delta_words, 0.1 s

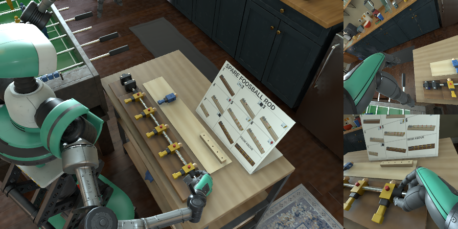R 87 1061 568, -39 62 68, 87 0 50, 12, tips 15 28 124, 15 63 125, 7 45 63, -11 43 56, -22 42 51. L -253 620 1083, 0 100 0, -60 0 -80, 96, tips 15 12 123, 21 -106 124, 4 -106 125, -13 -107 122, -28 -104 102. Base. Camera 1890, 0 77 64, 100 0 0

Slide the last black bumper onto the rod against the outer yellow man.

R left 2 away 2 close 12t501508498i501492498m500500500r500500500l501499500 L right 0 tipaway 0
